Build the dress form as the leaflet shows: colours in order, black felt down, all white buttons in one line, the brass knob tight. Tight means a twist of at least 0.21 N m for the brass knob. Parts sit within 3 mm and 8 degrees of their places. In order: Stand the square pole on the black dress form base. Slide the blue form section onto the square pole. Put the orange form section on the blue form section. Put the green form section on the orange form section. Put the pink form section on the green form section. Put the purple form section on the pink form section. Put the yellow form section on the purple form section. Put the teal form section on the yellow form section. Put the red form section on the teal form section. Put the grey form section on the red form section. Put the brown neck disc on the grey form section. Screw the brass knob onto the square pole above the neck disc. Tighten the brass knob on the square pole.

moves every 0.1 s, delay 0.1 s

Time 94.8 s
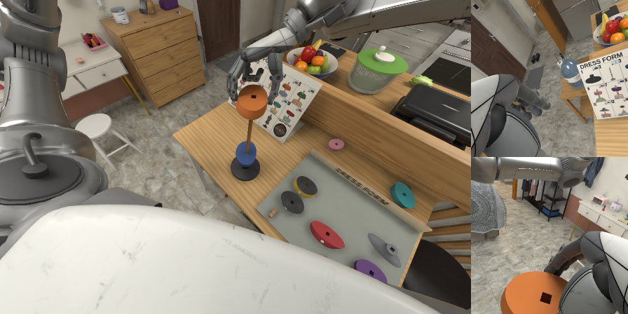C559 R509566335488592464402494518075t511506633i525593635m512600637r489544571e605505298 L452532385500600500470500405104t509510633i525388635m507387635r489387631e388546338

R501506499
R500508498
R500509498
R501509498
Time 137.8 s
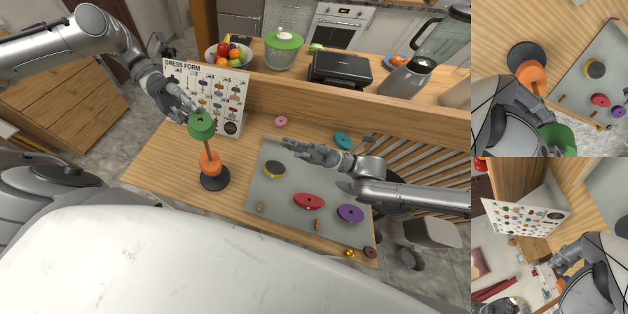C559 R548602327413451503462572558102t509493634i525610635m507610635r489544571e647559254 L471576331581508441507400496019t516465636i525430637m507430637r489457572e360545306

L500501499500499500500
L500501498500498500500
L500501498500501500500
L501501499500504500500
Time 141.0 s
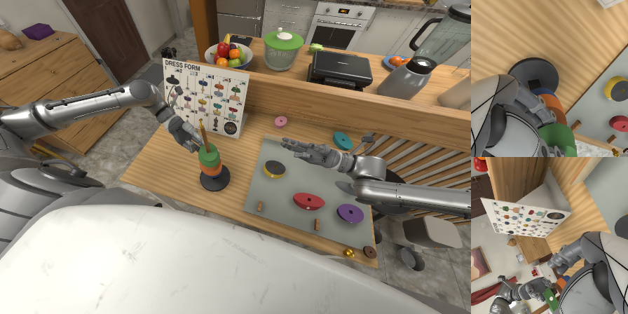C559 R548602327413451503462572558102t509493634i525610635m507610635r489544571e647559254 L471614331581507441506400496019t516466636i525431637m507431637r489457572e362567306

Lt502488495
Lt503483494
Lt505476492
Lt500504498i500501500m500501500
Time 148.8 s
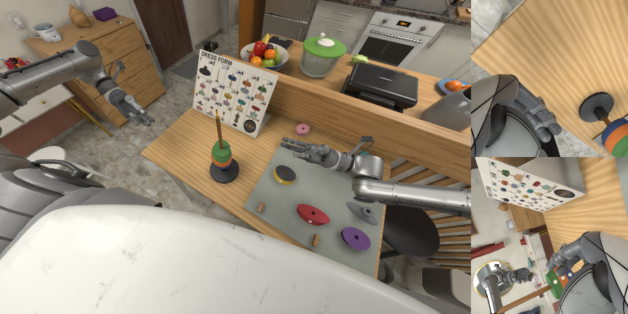C559 R547603326411455491461564566086t510500634i526602636m507603635r489544571e646561256 L415607359581507441506400497027t514477634i525434637m507433637r489457572e358556302

R496502496517493495500t500504500m500498500
R496502497517493495500t501515501i500493501m500493500r500500498
R496502497517493495500t500501500i500498500m500498500r500499500
R496501497517493495500m500499500r500500501
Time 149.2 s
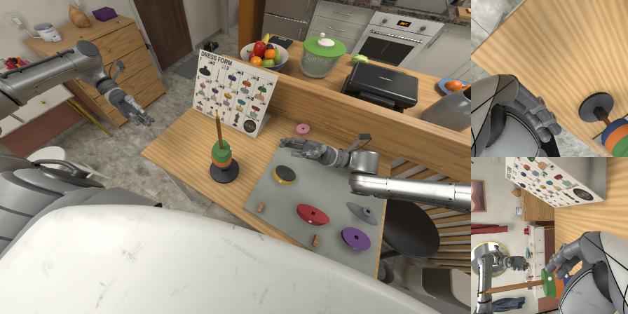C559 R545605324410466472458549576072t512509634i526597636m507598635r489544570e644562261 L415607359581507441506400497027t514477634i525434637m507433637r489457572e358556302

R495501496517493496500r500500501
R495502496517493496500
R496502496517493495500
R496502495517493495500
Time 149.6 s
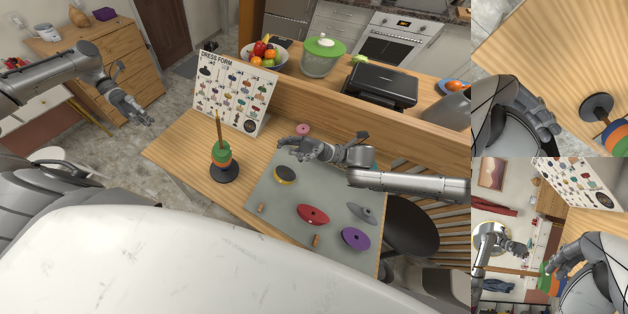C559 R543607322412482456452532582078t511504634i526598636m507598635r489543571e642563264 L415607359581507441506400497027t514477634i525434637m507433637r489457572e358555302

R496501495517493496500
R495501496517493496500
R495501496517493495500
R495501495517493495500
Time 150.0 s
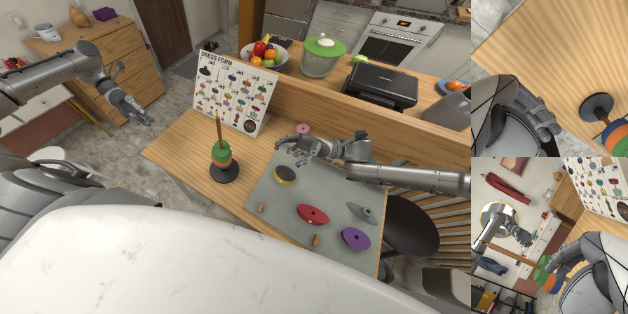C559 R541608320417501445445515582078t511504634i526598636m507598635r489543571e641562268 L415607359581507441506400497027t514477634i525434637m507433637r489457572e358555302

R495501495517493495500
R496501495517493495500
R496501495517493496500
R497501496517493496500
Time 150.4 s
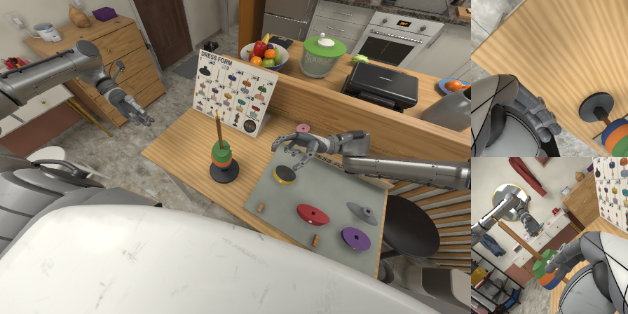C559 R539610318424522439437498578078t511504634i526598636m507598635r489543571e640561270 L415607359581507441506400497027t514477634i525434637m507433637r489457572e358555302

R499501498516492496500
R502502501515490497500
R503502503515488498500
R503502503515488498500
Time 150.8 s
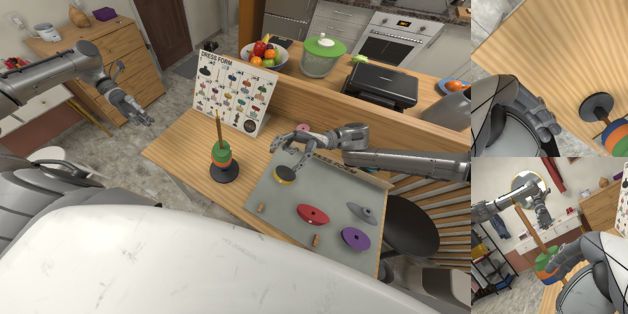C559 R539612318434540437427484567078t511504634i526598636m507598635r489543571e638559274 L415607359581507441506400497027t514477634i525434637m507433637r489457572e358555302

R504501503515488498500
R504501502514488498500
R504502502514488498500
R504502502514487498500
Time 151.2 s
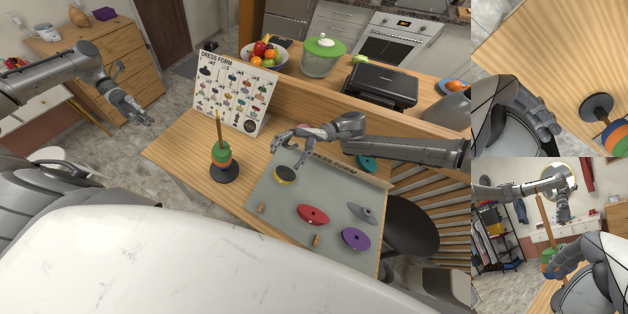C559 R541614319447556437416474548078t511504634i526598636m507598635r489543571e635557279 L415607359581507441506400497027t514477634i525434637m507433637r489457572e358555302

R504502502514487498500
R504502502515488498500
R503502501515488498500
R503501501514488498500
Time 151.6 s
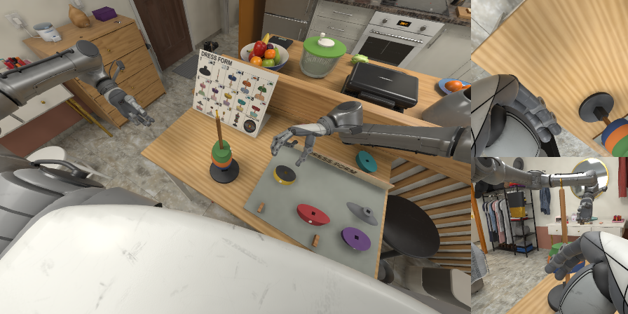C559 R543616321460571442408469525078t511504634i526598636m507598635r489543571e632555283 L415607359581507441506400497027t514477634i525434637m507433637r489457572e358555302

R504501502514488497500
R505502501514488497500
R504502501515488498500
R504502501515488498500
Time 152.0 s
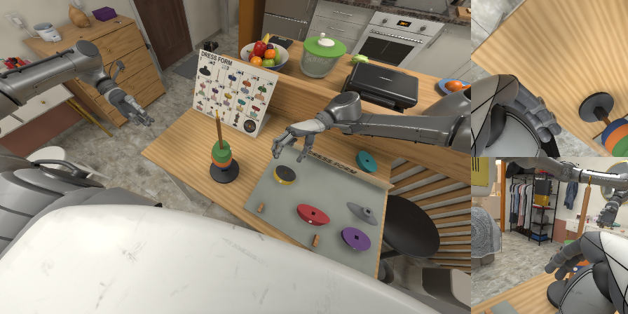C559 R545618322472584453405469501078t511504634i526598636m507598635r489543571e630552286 L415607359581507441506400497027t514477634i525434637m507433637r489457572e358555302

R504502500514488498500
R504502501514487498500
R505503502514487498500
R507503505512487498500e492492510
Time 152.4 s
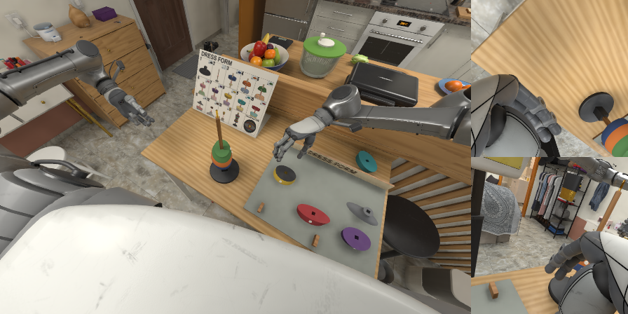C559 R547620324482593468406474477078t511504634i526598636m507598635r489543571e629549288 L416607359581507441506400497027t514477634i525434637m507433637r489457572e358555302

R509503508511485498500
R510503511510484497500
R510503512508483497500
R510504513507483497500
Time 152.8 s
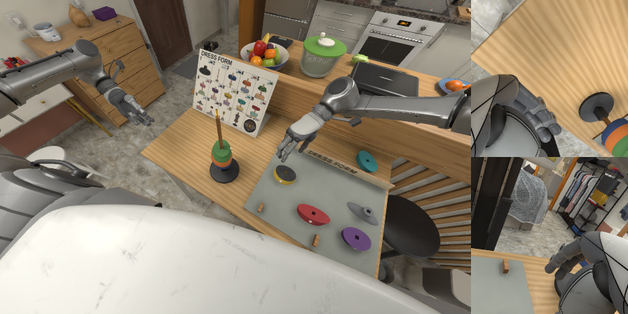C559 R551621329491598480413483453078t511504634i526598636m507598635r489543571e624546293 L416607359581507441506400497027t514477634i525434637m507433637r489457572e358555302

R510505513508483497500
R510504513508483496500
R510504512508483496500
R510504512508483497500
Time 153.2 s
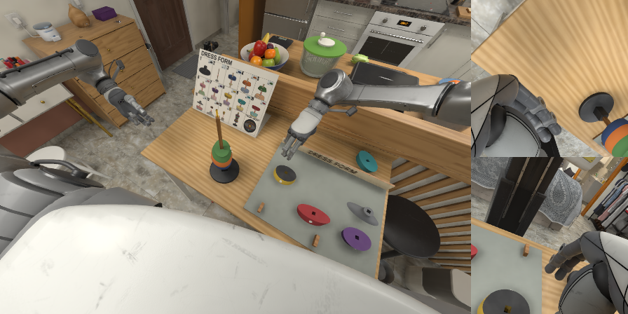C559 R556624336500600490428493431078t511504634i526598636m507598635r489543571e618544298 L416607359581507441506400497027t514477634i525434637m507433637r489457572e358555302

R510504512508483497500
R511504513508483497500
R511504513508484496500
R511504512508484496500
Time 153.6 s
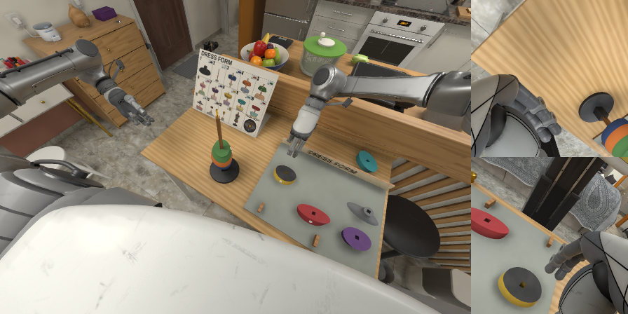C559 R561626342504600502448504415078t511504634i526598636m507598635r489543571e614542302 L416607359581507441506400497027t514477634i525434637m507433637r489457572e358555302

R511504512508483497500
R511504512508483497500
R511504512508483497500
R511504513508483497500
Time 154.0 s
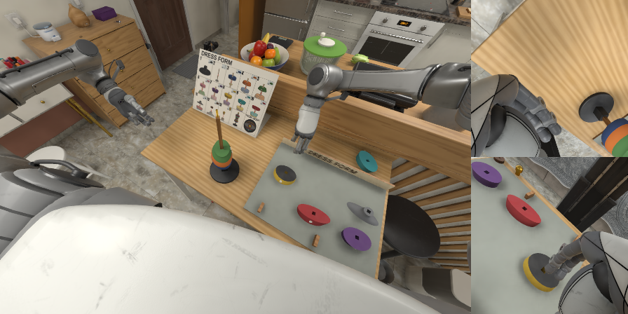C559 R566628349506599515471517406078t511504634i526598636m507598635r489543571e611540304 L416607359581507441506400497027t514477634i525434637m507433637r489457572e358555301

R512503514507483496500
R512503515505483495500
R511504516502483493500
R511504517500483492500
